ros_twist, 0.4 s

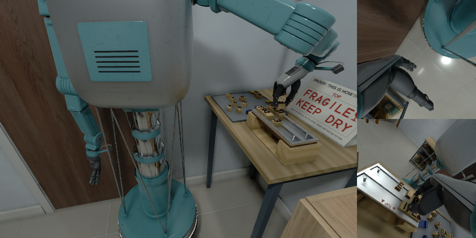R 12 -532 940, 1 0 -100, -23 97 0, 13, tips 16 27 124, 15 65 125, 7 45 63. L -74 279 542, -82 -3 -57, -54 -29 79, 96, tips 15 12 123, 21 -106 124, 4 -106 125. Base. Camera -648 -204 1268, 85 8 -52, 8 -100 -3

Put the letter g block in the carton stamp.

right_twist: {linear: {x: -0.060, y: -0.035, z: -0.031}, angular: {x: 0.01, y: 0.00, z: 0.06}}
right_gripper: {position: 0.000}
right_thumb: {thumb_x: 0.000, thumb_y: 0.000, thumb_z: 0.000}
right_index: {index_x: 0.000, index_y: 0.000, index_z: 0.000}
right_middle: {middle_x: 0.000, middle_y: 0.000, middle_z: 0.000}
left_twist: {linear: {x: 0.000, y: 0.000, z: 0.000}, angular: {x: 0.00, y: 0.00, z: 0.00}}
left_gripper: {position: 0.096}
left_thumb: {thumb_x: 0.000, thumb_y: 0.000, thumb_z: 0.000}
left_index: {index_x: 0.000, index_y: 0.000, index_z: 0.000}
left_middle: {middle_x: 0.000, middle_y: 0.000, middle_z: 0.000}
cmd_vel: {linear: {x: 0.000, y: 0.000}, angular: {z: 0.000}}
